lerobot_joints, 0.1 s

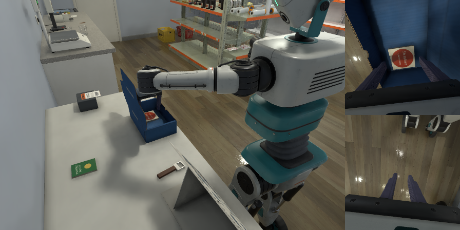R joints 83 42 -89 112 -96 89 -109, 410 -159 928, -1 -1 -100, 1 100 -1, 34. L joints 80 57 -99 77 83 -60 26, 561 409 843, 21 1 -98, -5 100 0, 104. Torso joints 402. Base. Camera -416 687 1522, 75 -33 -58, -41 -91 -1
{"right_j1.pos": 83.3, "right_j2.pos": 41.7, "right_j3.pos": -89.5, "right_j4.pos": 111.9, "right_j5.pos": -95.7, "right_j6.pos": 88.8, "right_j7.pos": -109.4, "right_grip.pos": 26, "left_j1.pos": 80.0, "left_j2.pos": 56.6, "left_j3.pos": -99.3, "left_j4.pos": 77.1, "left_j5.pos": 82.5, "left_j6.pos": -60.4, "left_j7.pos": 26.2, "left_grip.pos": 81, "t1.pos": 402.3, "forward.pos": 0.0, "left.pos": 0.0, "turn_left.pos": 0.0}

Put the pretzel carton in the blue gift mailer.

{"right_j1.pos": 82.8, "right_j2.pos": 41.7, "right_j3.pos": -89.7, "right_j4.pos": 111.8, "right_j5.pos": -96.2, "right_j6.pos": 88.4, "right_j7.pos": -109.4, "right_grip.pos": 26, "left_j1.pos": 83.6, "left_j2.pos": 60.6, "left_j3.pos": -98.2, "left_j4.pos": 84.3, "left_j5.pos": 82.4, "left_j6.pos": -66.3, "left_j7.pos": 30.9, "left_grip.pos": 81, "t1.pos": 406.4, "forward.pos": 0.3, "left.pos": 0.0, "turn_left.pos": 0.0}
